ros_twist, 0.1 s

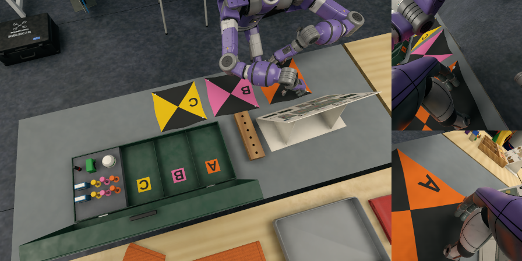R 564 13 24, 0 0 -100, -1 100 0, 59, tips 15 10 124, 21 84 125, 4 84 125, -12 85 122. L 371 10 24, 0 0 -100, -2 100 0, 59, tips 15 -10 124, 21 -84 125, 4 -84 125, -12 -85 122. Base. Camera 1046 -617 1022, -37 8 -93, 25 97 -2

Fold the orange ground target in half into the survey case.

right_twist: {linear: {x: -0.001, y: 0.000, z: -0.014}, angular: {x: 0.00, y: 0.00, z: 0.00}}
right_gripper: {position: 0.060}
right_thumb: {thumb_x: 0.000, thumb_y: 0.000, thumb_z: 0.000}
right_index: {index_x: 0.000, index_y: 0.000, index_z: 0.000}
right_middle: {middle_x: 0.000, middle_y: 0.000, middle_z: 0.000}
right_ring: {ring_x: 0.000, ring_y: 0.000, ring_z: 0.000}
left_twist: {linear: {x: -0.005, y: 0.001, z: -0.011}, angular: {x: 0.00, y: 0.00, z: 0.00}}
left_gripper: {position: 0.060}
left_thumb: {thumb_x: 0.000, thumb_y: 0.000, thumb_z: 0.000}
left_index: {index_x: 0.000, index_y: 0.000, index_z: 0.000}
left_middle: {middle_x: 0.000, middle_y: 0.000, middle_z: 0.000}
left_ring: {ring_x: 0.000, ring_y: 0.000, ring_z: 0.000}
cmd_vel: {linear: {x: 0.000, y: 0.000}, angular: {z: 0.00}}
